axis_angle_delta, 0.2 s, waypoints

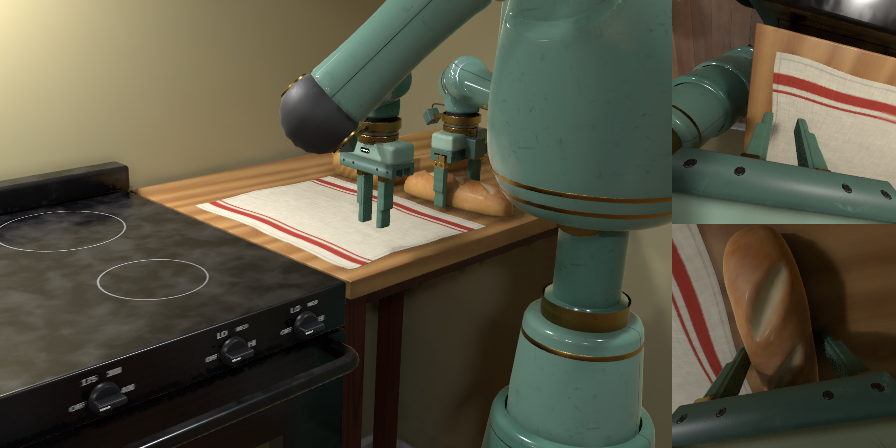R 339 -198 17, 0 0 -100, -10 -99 0, 86. L 297 123 62, 0 0 -100, 99 -17 0, 28. Base. Camera -438 1175 472, 58 -75 -31, -79 -62 2

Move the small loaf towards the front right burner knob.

right position: -0.1 0.1 -0.1; rotation: 0.44 -0.89 0.08 0.4; gripper: 8.4
left position: 0.0 0.0 0.0
